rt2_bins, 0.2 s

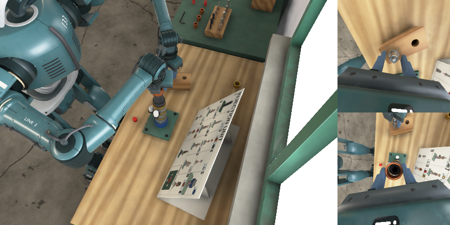R 426 59 267, -12 32 -94, 94 34 0, 43. L 389 270 88, 0 1 -100, 91 -41 0, 41. Base. Camera 682 -443 1032, -20 47 -86, 93 36 -2

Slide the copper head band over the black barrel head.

0 128 128 125 128 128 128 177 128 128 128 128 128 128 160 128 128 128
